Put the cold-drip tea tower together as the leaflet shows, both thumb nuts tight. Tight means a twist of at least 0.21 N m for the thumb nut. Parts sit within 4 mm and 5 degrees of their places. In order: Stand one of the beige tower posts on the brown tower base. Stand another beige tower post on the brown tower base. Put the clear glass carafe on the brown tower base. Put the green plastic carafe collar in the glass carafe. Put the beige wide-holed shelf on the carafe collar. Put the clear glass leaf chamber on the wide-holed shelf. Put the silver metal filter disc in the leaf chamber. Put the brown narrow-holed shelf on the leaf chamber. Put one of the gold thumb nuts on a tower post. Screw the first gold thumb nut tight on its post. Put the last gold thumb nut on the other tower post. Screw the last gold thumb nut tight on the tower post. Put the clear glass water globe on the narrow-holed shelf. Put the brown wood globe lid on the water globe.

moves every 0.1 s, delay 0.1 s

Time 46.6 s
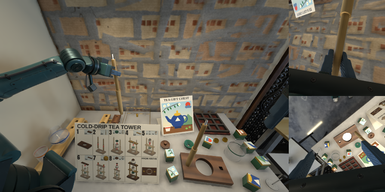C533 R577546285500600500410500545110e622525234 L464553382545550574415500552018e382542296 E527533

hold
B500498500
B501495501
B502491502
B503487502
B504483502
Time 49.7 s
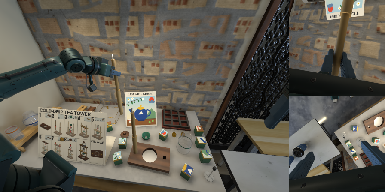C533 R577546285500600500410500545110e622525235 L464553382545550574414500552018e381542296 E527533

B501496501
hold
hold
hold
hold
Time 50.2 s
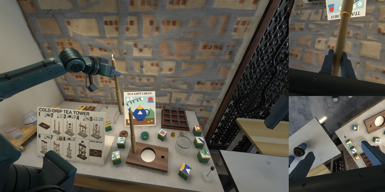C533 R577546285500600500410500545110e622525234 L464553382545550574414500552018e382542296 E527533

hold
hold
hold
L503500499500501500500
L507500498500502500500
L513500496500503500500
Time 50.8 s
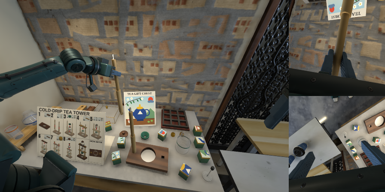C533 R577546285500600500410500545110e622525234 L465553382546550574415500553018e382542296 E527533

L519499494500505500500
L526499492500507500500
L531500491500508500500
L538500489500510500500
L542500487500511500500
